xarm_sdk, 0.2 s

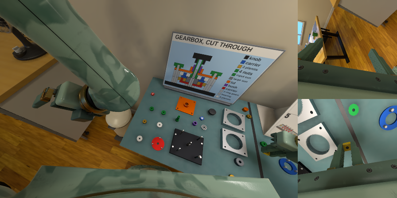R 244 -470 844, 1 2 -100, -50 -86 -2, 17. L 290 242 1047, 3 85 -53, 20 -52 -83, 110. Base. Camera 157 3 1311, 56 3 -83, 5 -100 0
right.set_servo_cartesian([244.4, -469.6, 844.1, -178.9, -0.1, -30.3])
right.set_gripper_position(131)
left.set_servo_cartesian([290.3, 241.9, 1046.6, -122.4, -10.7, 4.8])
left.set_gripper_position(850)
base.move(0.0, 0.0, 0.0)

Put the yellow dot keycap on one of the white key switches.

right.set_servo_cartesian([209.8, -515.4, 843.7, -179.3, -0.4, -28.3])
right.set_gripper_position(0)
left.set_servo_cartesian([290.8, 242.1, 1046.8, -122.4, -10.7, 4.8])
base.move(0.1, 0.0, 0.0)
